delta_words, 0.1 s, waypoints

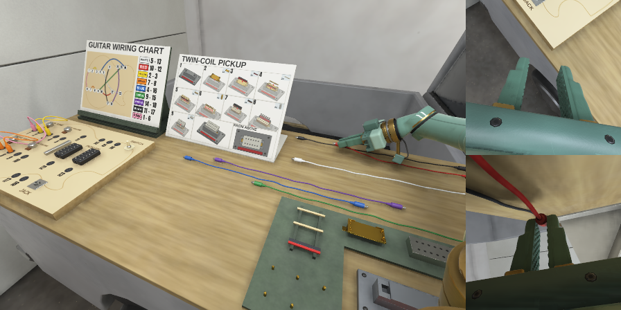R 361 384 639, -67 57 48, -57 2 -82, 10. L -413 185 234, -20 77 61, 95 0 31, 32. Base. Head -38 34. Camera 420, 0 56 83, 100 0 0

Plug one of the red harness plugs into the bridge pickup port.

R right 5 up 35 near 10 tipaway 3 ccw 2 tipright 1 close 10 L right 0 B500500500 E505501
